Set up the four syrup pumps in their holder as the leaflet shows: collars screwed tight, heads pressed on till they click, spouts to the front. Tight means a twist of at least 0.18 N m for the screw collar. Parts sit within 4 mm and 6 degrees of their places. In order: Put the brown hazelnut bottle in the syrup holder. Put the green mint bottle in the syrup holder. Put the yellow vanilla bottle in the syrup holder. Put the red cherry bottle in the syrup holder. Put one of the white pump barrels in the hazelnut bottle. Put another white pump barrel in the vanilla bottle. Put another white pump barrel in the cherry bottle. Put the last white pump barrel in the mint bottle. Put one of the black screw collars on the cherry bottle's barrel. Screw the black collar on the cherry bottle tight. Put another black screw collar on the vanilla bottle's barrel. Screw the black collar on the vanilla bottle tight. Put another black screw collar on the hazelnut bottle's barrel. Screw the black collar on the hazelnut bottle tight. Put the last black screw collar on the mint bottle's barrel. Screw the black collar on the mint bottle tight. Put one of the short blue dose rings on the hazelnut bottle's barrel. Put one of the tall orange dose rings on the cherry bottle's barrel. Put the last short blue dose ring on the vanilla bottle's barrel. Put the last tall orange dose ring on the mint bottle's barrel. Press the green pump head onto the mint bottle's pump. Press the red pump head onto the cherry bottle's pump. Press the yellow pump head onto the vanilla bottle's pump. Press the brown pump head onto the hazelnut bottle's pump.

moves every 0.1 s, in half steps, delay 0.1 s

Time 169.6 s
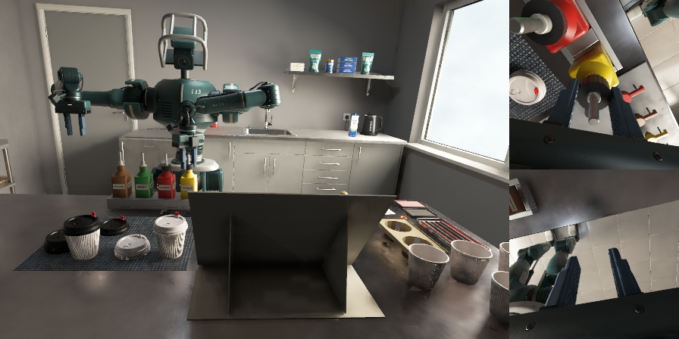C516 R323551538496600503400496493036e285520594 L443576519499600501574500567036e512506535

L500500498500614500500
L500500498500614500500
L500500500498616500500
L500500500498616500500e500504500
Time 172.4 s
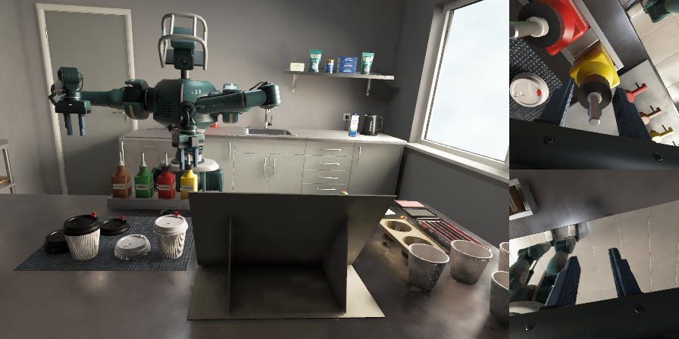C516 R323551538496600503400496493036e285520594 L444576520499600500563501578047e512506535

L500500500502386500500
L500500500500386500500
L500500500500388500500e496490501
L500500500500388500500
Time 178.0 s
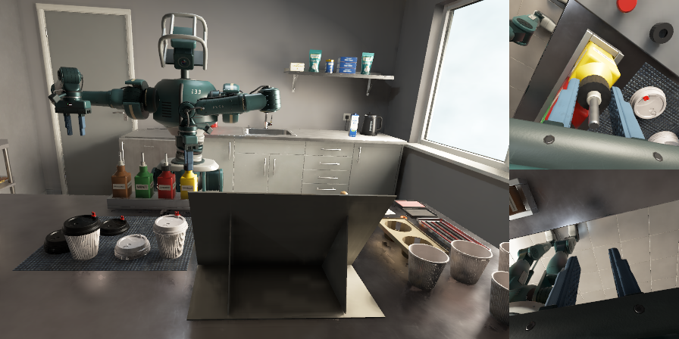C516 R323551538496600503400496493036e285520594 L436576519501600501540501408036e513510535

L500500500500500500514
L500500500500500500511
hold
hold
L500500500500476500500
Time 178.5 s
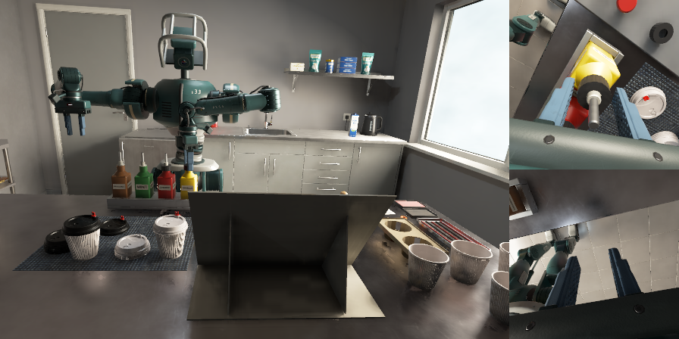C516 R323551538496600503400496493036e285520594 L436576519501600501540501408047e513510535

L500500498500434500500e498492500
L500500498500400500500
L500500500500388500500
L500500502500386500500e498494500
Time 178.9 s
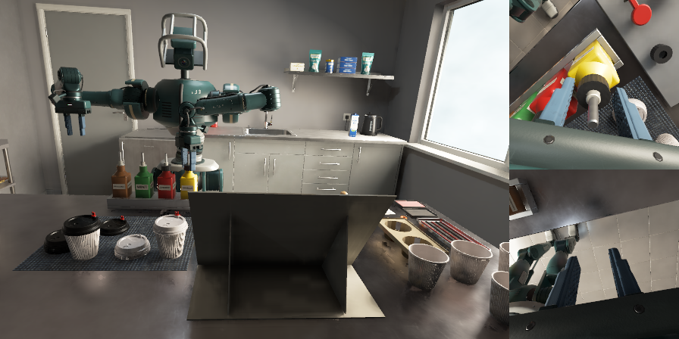C516 R324551538496600503400496493036e285520594 L438576517500600501573501431047e512509535

L500500500500386500500
L500500500500386500500
L500500500500386500500e498494500
L500500500500388500500
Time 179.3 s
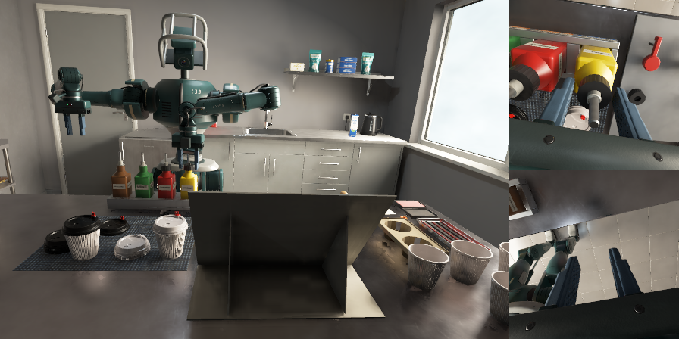C516 R323551538496600503400496493036e285520594 L441576517499600501600501506047e512508535

L500500500500388500500
L500502500500386500500e498492500
L500500500500386500500
L500500500500386498500
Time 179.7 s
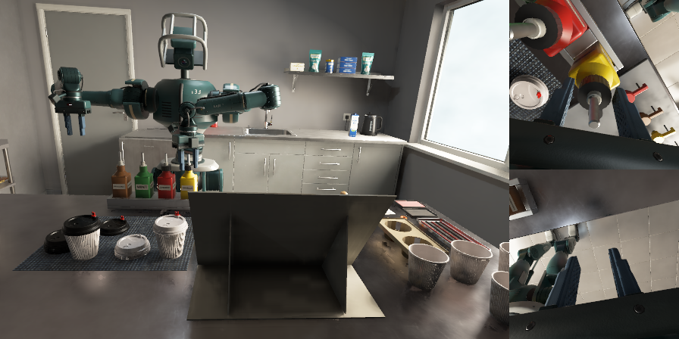C516 R324551538496600503400496493036e285520594 L444577520498600500564501577047e512507535

L500500500500386500500e496492501
L500500500500386500500
L500500500500388500500
L500500500500388500500e498490500
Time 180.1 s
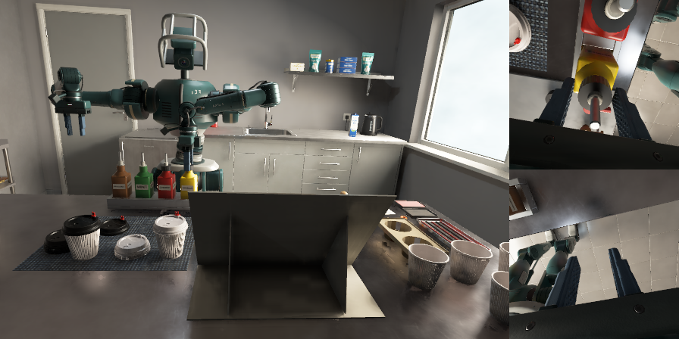C516 R323551538496600503400496493036e285520594 L444577523499600499488501599047e512505535

L500500500500386500500
L500498500500386500500
L500500500500386500500e496490501
L500500500500386500500
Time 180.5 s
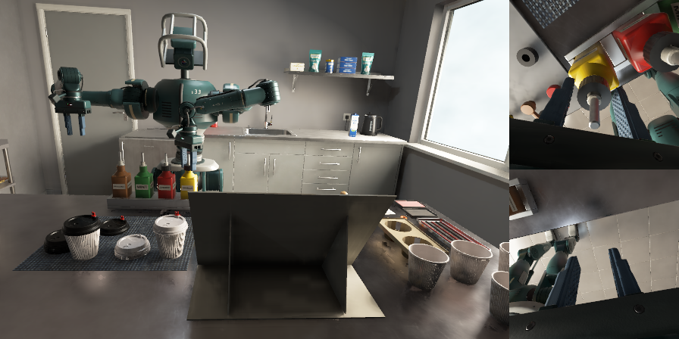C516 R323551538496600503400496493036e285520594 L441576526500600499420501560047e511504535

L500500500500388502500
L500500500500388502500e498490502
L500500500500386500500
L500500500500386500500
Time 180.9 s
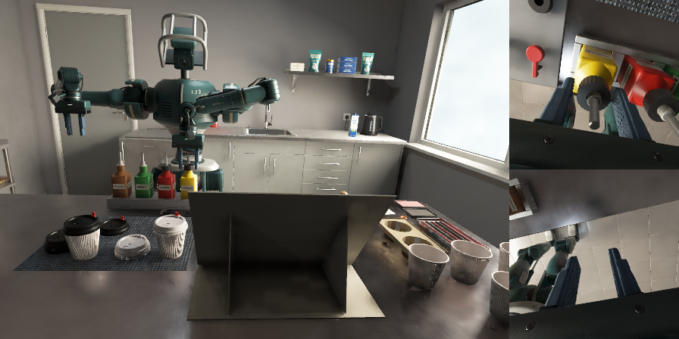C516 R323551538496600503400496493036e285520594 L438576525500600499400500494047e511502536

L500500500500386500500e498488502
L500500500500386500500
L500498500500386500500
L500500500500412500500
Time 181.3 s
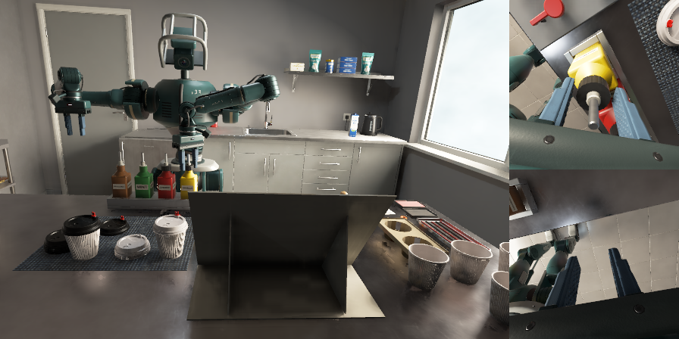C516 R324551538496600503400496493036e285520594 L436576523501600500437501423047e510499536

L500500500500454500500
hold
hold
L500500500500502500460
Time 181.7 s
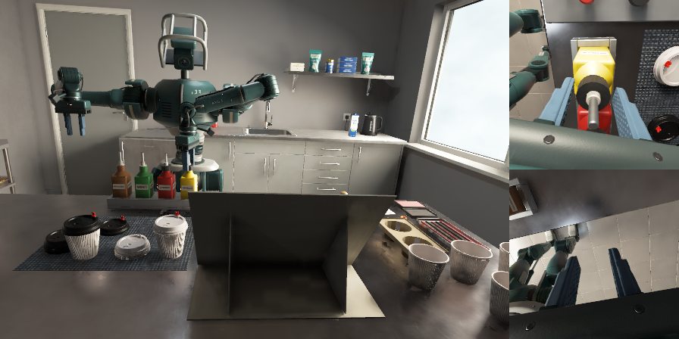C516 R324551538496600503400496493036e285520594 L435576521501600501482501402047e510499536

L500500500500500500460
L500500500500500500460
L500500500500500500464
hold
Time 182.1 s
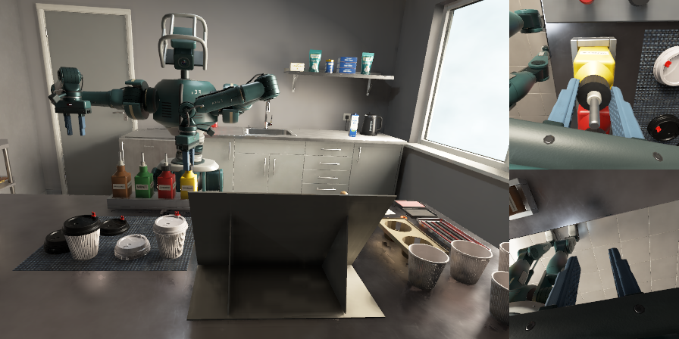C516 R324551538496600503400496493036e285520594 L435576521501600501482501402036e510499536

hold
L500500500500524500500e500496500
L500500500500568500500
L500500500500600500500
L500500500500612500500e504510499
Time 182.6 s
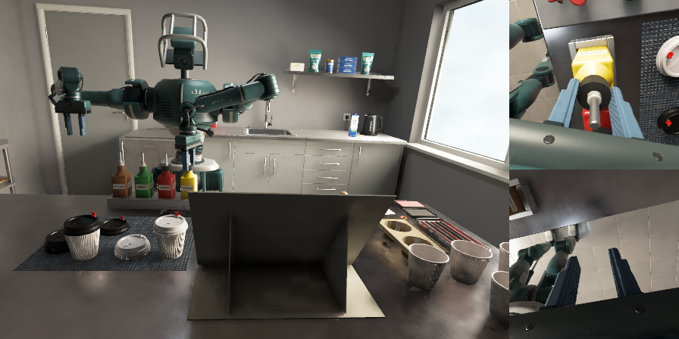C516 R323551538496600503400496493036e285520594 L435576521501600500471501404036e510499536

L500500500500614500500
L500500500500614500500
L500500500500614500500e504508499
L500500500500614500500
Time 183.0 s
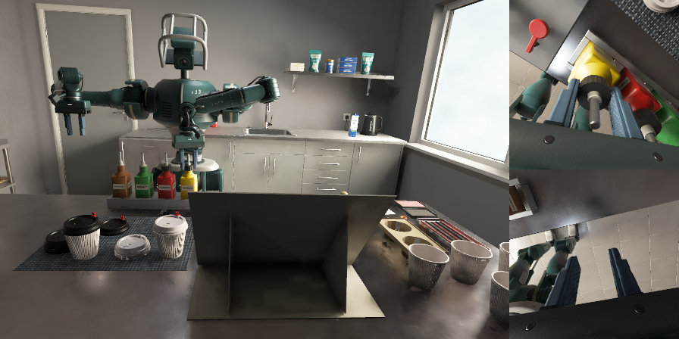C516 R323551538496600503400496493036e285520594 L437576525501600499411501454036e511501536

L500500500500614500500
L500502500500612500500e504508499
L500500500500612500500
L500500500500614500500
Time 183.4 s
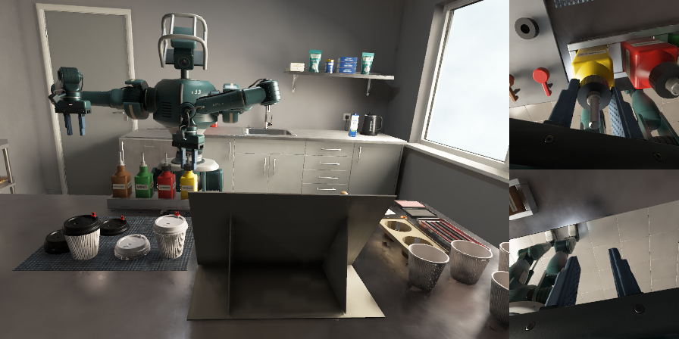C516 R323551538496600503400496493036e285520594 L440577526500600499406500533036e511503535

L500500500500614500500e498508498
L500502500500614500500
L500500500498614500500
L500500500498614500500e500504500
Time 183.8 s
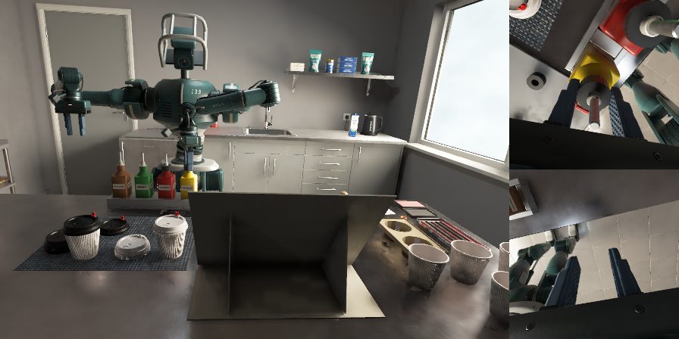C516 R324551538496600503400496493036e285520594 L443577524499600500469500595036e512505535

L500500498500614500500
L500500498500614500500
L500500500498614500500e502508500
L500500500498612500500
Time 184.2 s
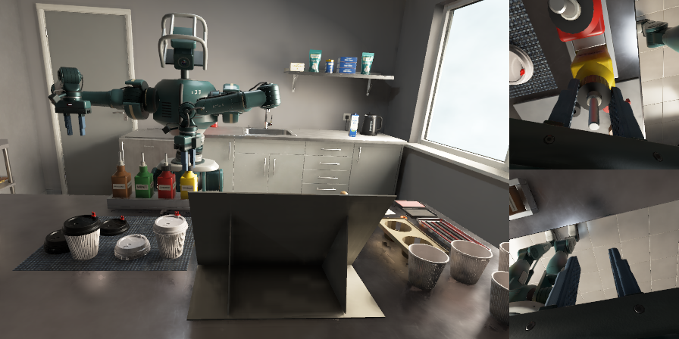C516 R323551538496600503400496493036e285520594 L444577521499600501548500588036e512507535

L500500498498612500500e500502500
L500500498500614500500
L500500498500614500500
L500500500498614500500e500502500
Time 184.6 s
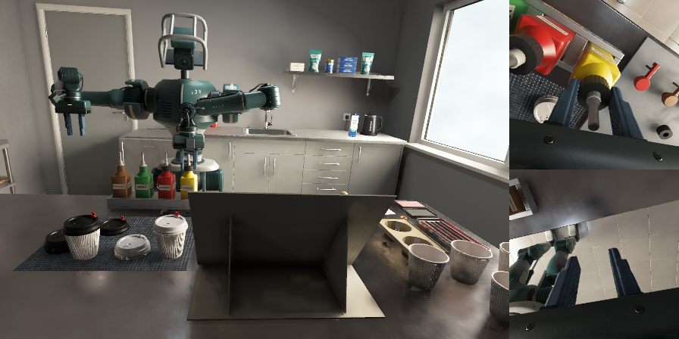C516 R324551538496600503400496493036e285520594 L442577518499600501593500536036e512508535

L500500500498614502500
L500500500500614502500
L500500500500612500500e500502500
L500500500500614500500
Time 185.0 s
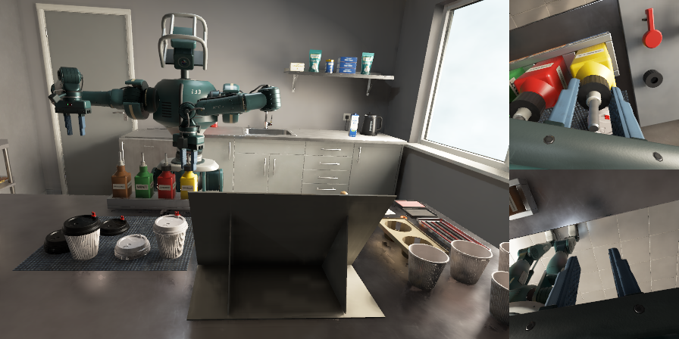C516 R324551538496600503400496493036e285520594 L439577517500600501585501448036e513509535

L500500500500590500500
L500500500500546500500
hold
hold
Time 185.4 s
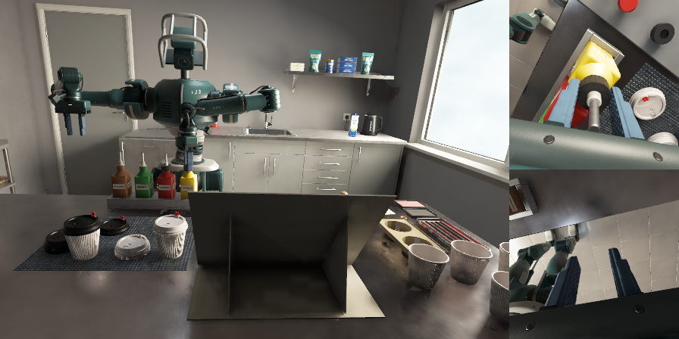C516 R324551538496600503400496493036e285520594 L436577518500600501540501409036e513510535

L500500500500500500514
L500500500500500500511
hold
hold
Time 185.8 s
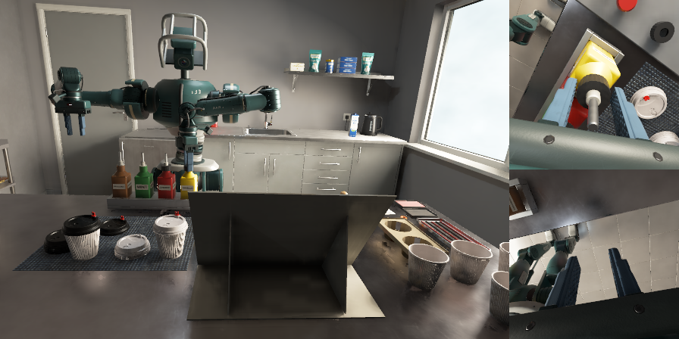C516 R323551538496600503400496493036e285520594 L436577518500600501540501408047e513510535

L500500500500492500500
L500500500500456500500
L500500500500414500500e498492500
L500500500500392500500
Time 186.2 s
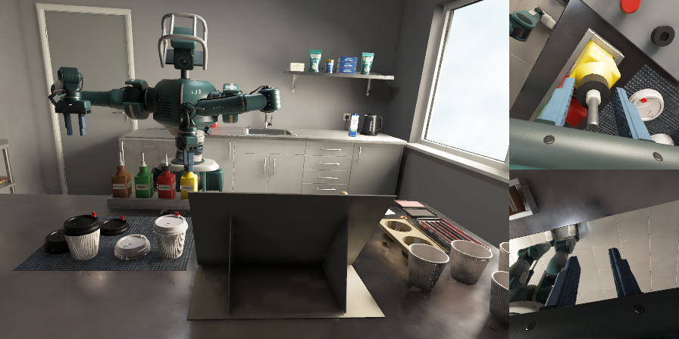C516 R323551538496600503400496493036e285520594 L437577518500600501551501414047e513510535

L500500500500388500500
L500500500500386500500
L500500500500386500500e498490500
L500500500500386500500
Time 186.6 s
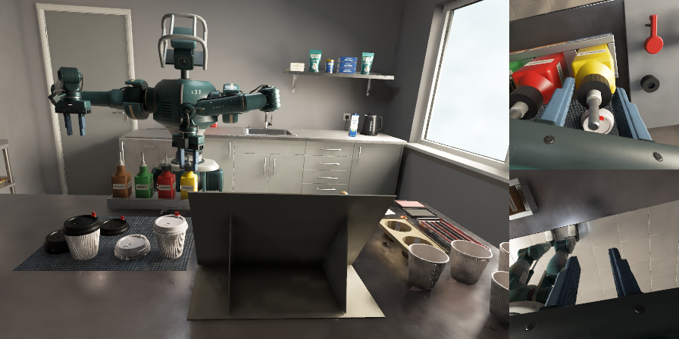C516 R323551538496600503400496493036e285520594 L439577517500600501594501466047e513509535

L500500500500386500500
L500502502500386500500
L500500500500388500500e498492500
L500500500500386500500
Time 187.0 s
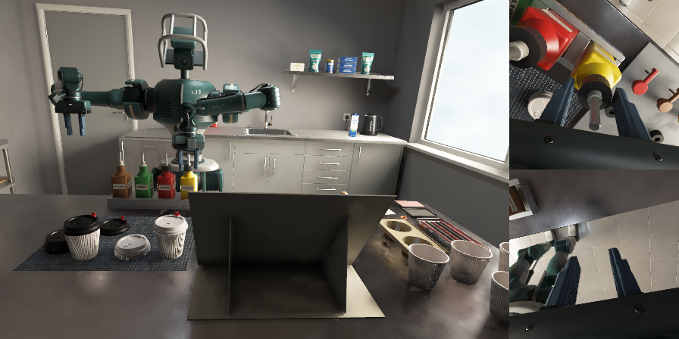C516 R323551538496600503400496493036e285520594 L443577519499600500584501554047e512508535

L500500500500386500500
L500500500500386500500e498492500
L500500500500388500500
L500500500500388500500
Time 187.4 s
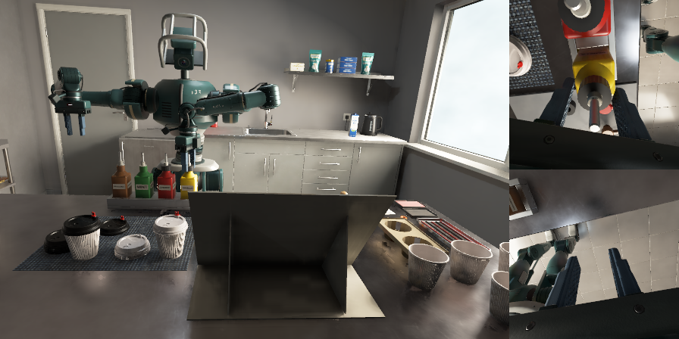C516 R323551538496600503400496493036e285520594 L444577522499600499519501598047e512506535

L500500500500388500500e498492500
L500500500500386500500
L500500500500386500500e496486501
L500500500500386502500
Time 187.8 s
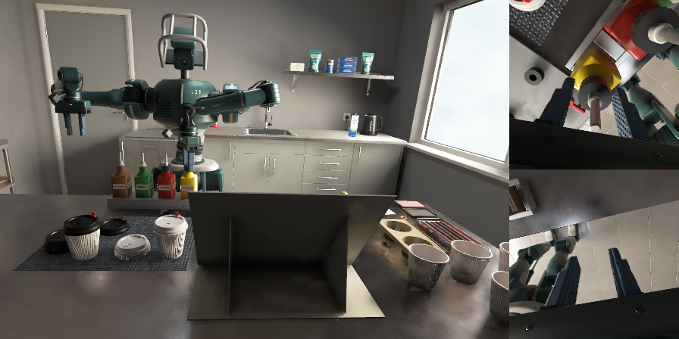C516 R324551538496600503400496493036e285520594 L442577525500600499442501581047e511505535

L500498500500394502500
L500500500500432500500
hold
L500500500500496500500
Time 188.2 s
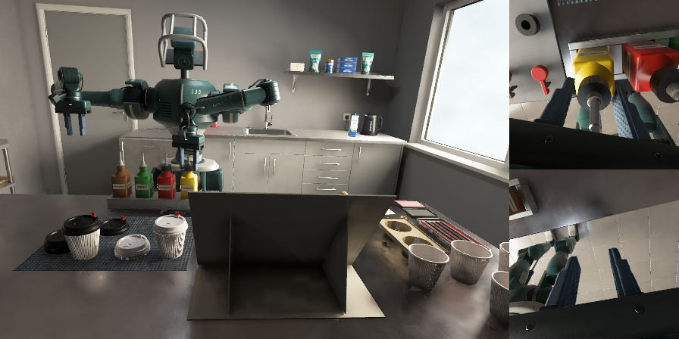C516 R324551538496600503400496493036e285520594 L439577526500600499403501525047e511504535

L500500500500500500460
L500500500500500500460
L500500500500500500460
hold
L500500500500500500460
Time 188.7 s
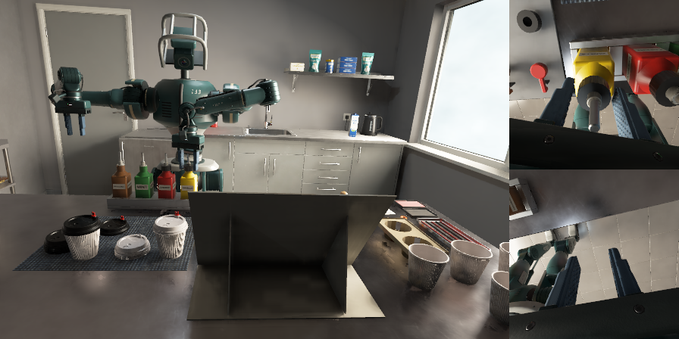C516 R323551538496600503400496493036e285520594 L439577526501600499403501523046e511503535

L500500500500502500464
L500500500500508500500
L500500500500542500500
L500500500500578500500e500502500
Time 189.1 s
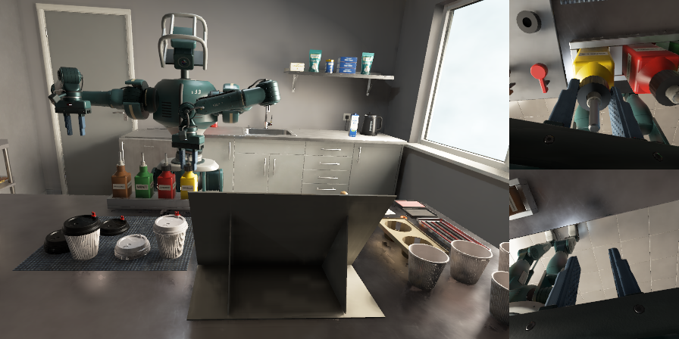C516 R323551538496600503400496493036e285520594 L439577526501600499403501525036e511504535

L500500500500598500500
L500500502500602500500
L500500500500604500500e502504500
L500500500500604500500
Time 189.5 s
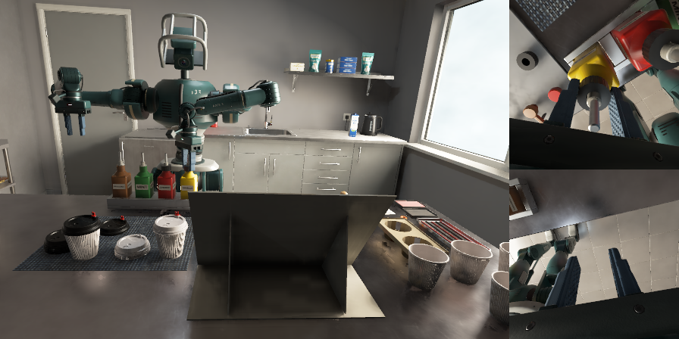C516 R323551538496600503400496493036e285520594 L442577525499600499437501577036e512505535

L500500500500604498500
L500500500500602498500
L500500500500604500500e500502500
L500500500500604500500
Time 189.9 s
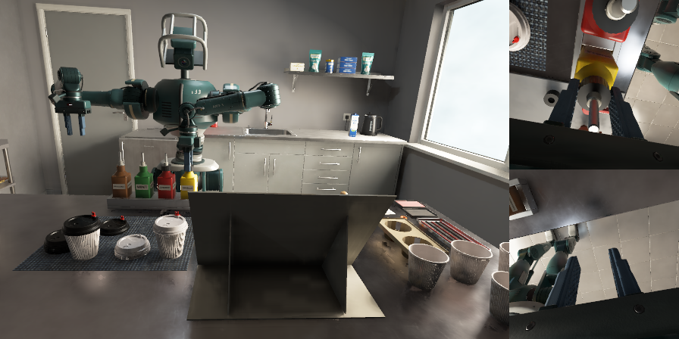C516 R323551538496600503400496493036e285520594 L444577523499600499506501600036e512506535

L500500500500602500500
L500500500500602500500
L502500500500604500500e500502500
L502500500500604500500
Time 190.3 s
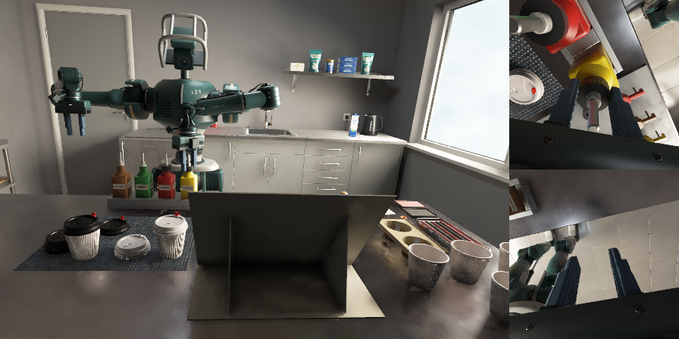C516 R323551538496600503400496493036e285520594 L444577520499600500564501576036e512508535

L500500500500604500500
L500500498500600500500
L500500500500564500500e500498500
L500500500500526500500
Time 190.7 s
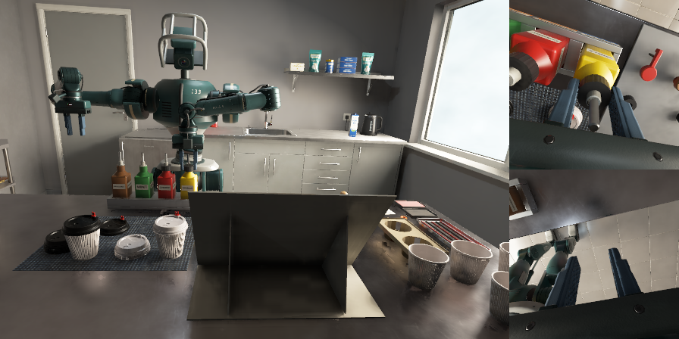C516 R324551538496600503400496493036e285520594 L442577518499600501599500514036e512509535

hold
hold
L500500500500504500514
L500500500500504500512
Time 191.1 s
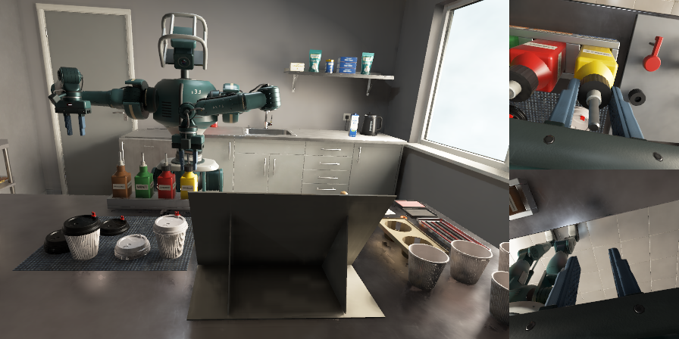C516 R323551538496600503400496493036e285520594 L441577517500600501600500496035e512508535

hold
hold
L500498500
L500490500
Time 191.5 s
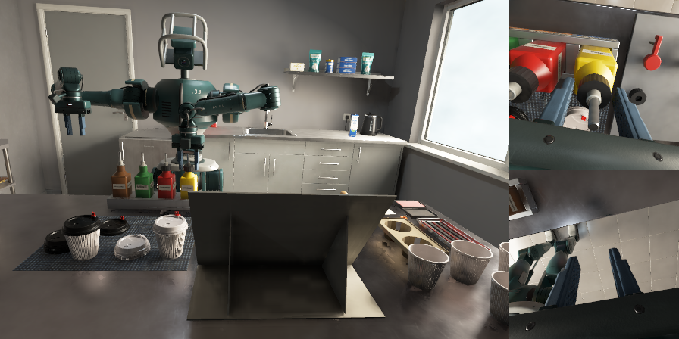C516 R323551538496600503400496493036e285520594 L441577517500600501600500494047e512508535

L500476500
L500452500
L500434500500498500511
L504432497500490500500
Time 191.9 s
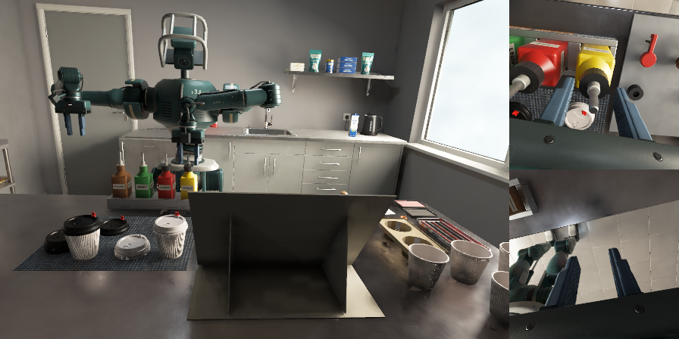C516 R324551538496600503400496493036e285520594 L441572517500600501600501494047e513506536

L509440493500480500500
L514460486500466500500e512476512
L519480481500454502500e516484514
L525500478500444502500e518494514
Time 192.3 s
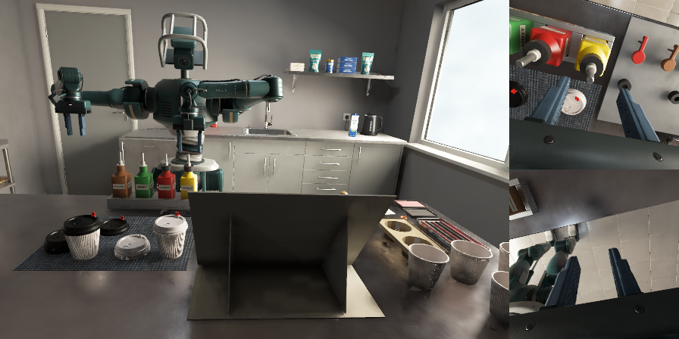C516 R323551538496600503400496493036e285520594 L443560516499600501600501508058e514500538

L527510478502438502500e520502511
L529514478502434502500e516504510
L529514478500434502500
L531516479500434500500
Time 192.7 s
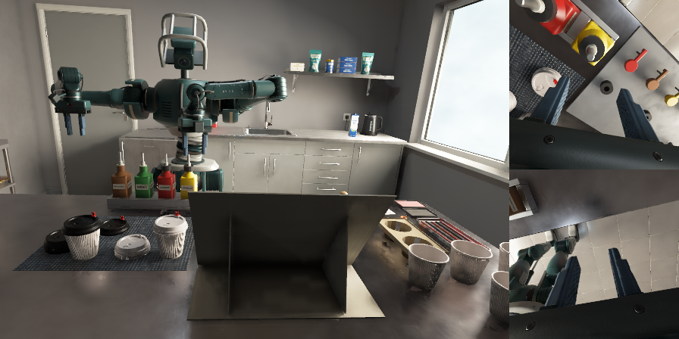C516 R324551538496600503400496493036e285520594 L451561512497600501584502555058e518500540

L531514479502436500500
L533516479502436500500
L533516479500434502500e518502514
L534516481500434502500e520502515
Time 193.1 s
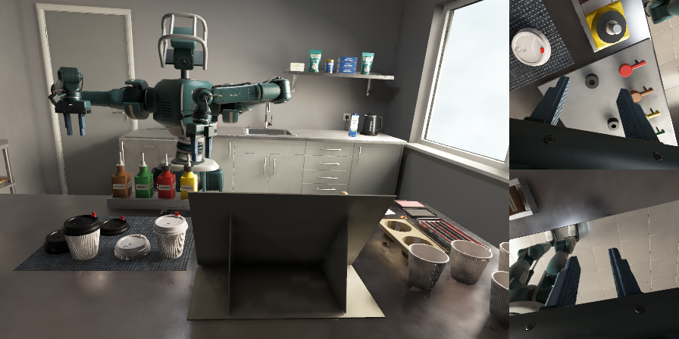C516 R323551538496600503400496493036e285520594 L458565510497600500550501587058e522501543

L536514483502434500500e520502515
L536516483502436500500e518506514
L538516482502436500500e518506514
L538516484502436502500e518504515
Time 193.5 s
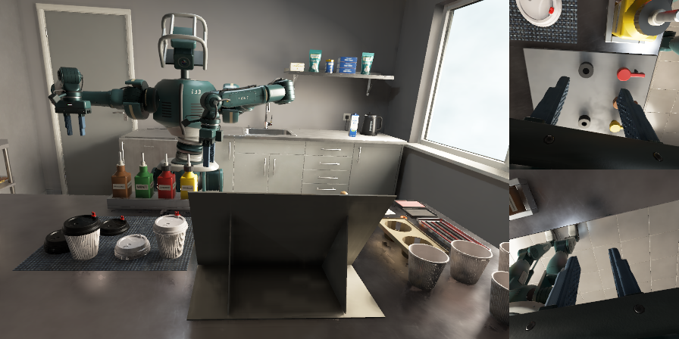C516 R323551538496600503400496493036e285520594 L466568508496600499505501600058e526502546

L538518486502434502500
L539518488500434500500
L539518488502436500500
L539518490502436500500
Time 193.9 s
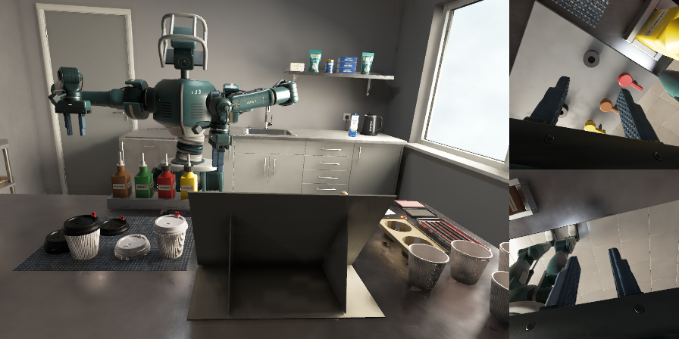C516 R323551538496600503400496493036e285520594 L473572507496600498459500591058e530503549

L541518490502434500500
L541516490502434500500e517500518
L543518490502436500500
L541518492502436500500
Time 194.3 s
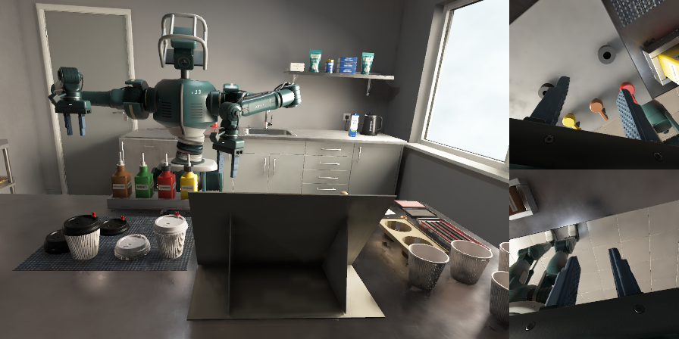C516 R324551538496600503400496493036e285520594 L480575506496600498422498562058e534505552

L542520496502434500500
L542518496500434500500
L544518498500436500500
L544520500502436500500e515504518
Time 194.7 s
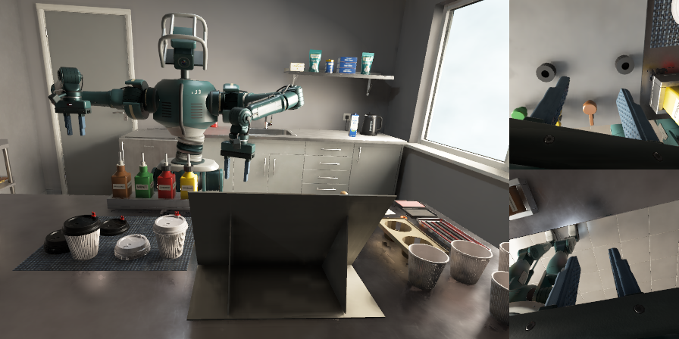C516 R324551538496600503400496493036e285520594 L486579505497600498402498520058e537507556

L544522500502434500500e512502516
L544520500502434500500e512506516
L545520502502436500500e515510520
L547520503502436500500e515506522
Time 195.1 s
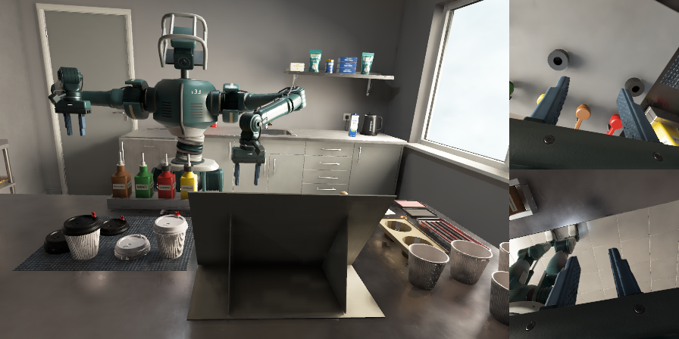C516 R323551538496600503400496493036e285520594 L494583504498600498404498473058e540508560

L547522505502436500500
L548520507502434500500
L546522507502434500500
L546522509502434500500
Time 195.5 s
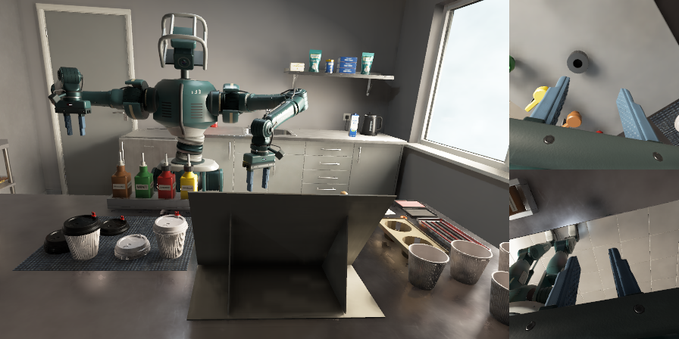C516 R323551538496600503400496493036e285520594 L502588504499600499427499432058e543510564

L546522509502436498500
L546522511500436498500e511504521
L544524514500436498500
L542522514500438500500
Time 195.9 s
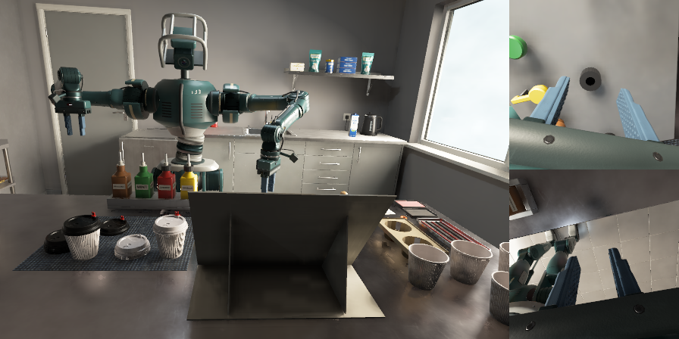C516 R323551538496600503400496493036e285520594 L511592504500600500465500406058e546512568

L540520512502444500500
L532514510502456498500
L521508507502470498500
L511504504500484500500
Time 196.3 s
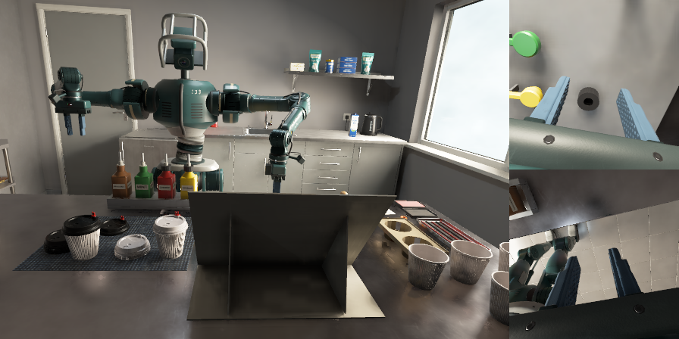C516 R324551538496600503400496493036e285520594 L519596505501600501501501400058e548514572

hold
hold
hold
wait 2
B500495500
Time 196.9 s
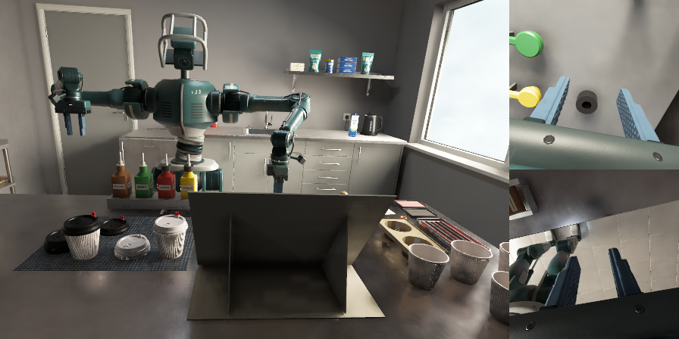C516 R323551538496600503400496493036e285520594 L520596505501600501506501400058e548514573

B501487500
B501478500
B502473500
B502473500
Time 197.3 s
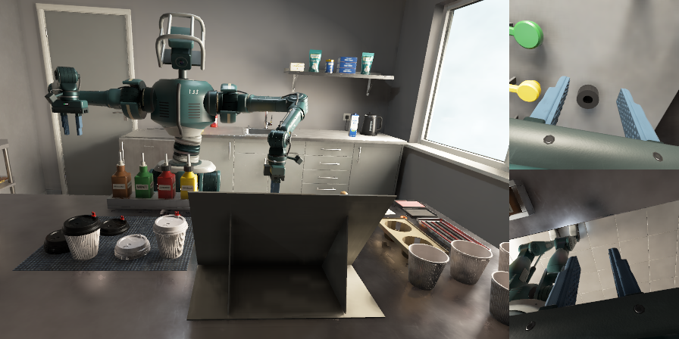C516 R321550537496600503400496493036e280520593 L517597505500600501505501400058e543514573

B501477500
B500485500
hold
hold
